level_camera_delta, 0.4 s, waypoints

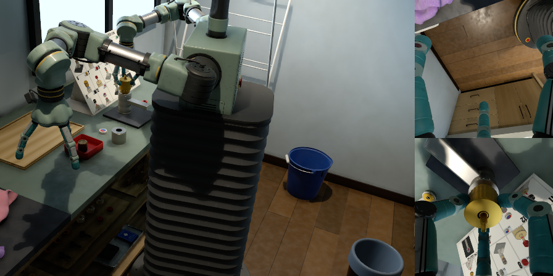R -266 822 1855, 0 100 0, -98 0 22, 43, tips 0 -30 146, 25 14 146, -26 15 146. L -314 648 988, 0 100 0, 15 0 99, 142, tips 0 82 147, 71 -41 147, -71 -41 147. Base. Camera 1786, 6 50 87, 99 -11 0

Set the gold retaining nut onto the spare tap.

R500506500500500500485t500536480i461476471m542473466 L500500500500500500500 B500500500
